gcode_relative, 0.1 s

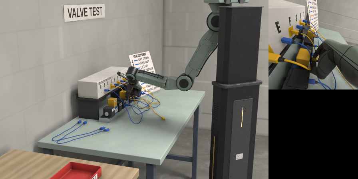R 575 353 90, 31 22 -92, 58 -82 0, 1, tips 20 42 128, 24 70 131, 8 53 81, -14 50 72. Base. Camera -1643 1251 748, 89 -38 -24, -39 -92 -1

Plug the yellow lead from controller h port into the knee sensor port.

G91 G1 X-1.4 Y-0.6 Z2.6 A0.0 B0.0 C0.0 S11.8
M100 (thumb) 0.2 -1.6 0.6
M100 (index) -0.3 1.3 0.0
M100 (ring) 0.0 0.6 1.2
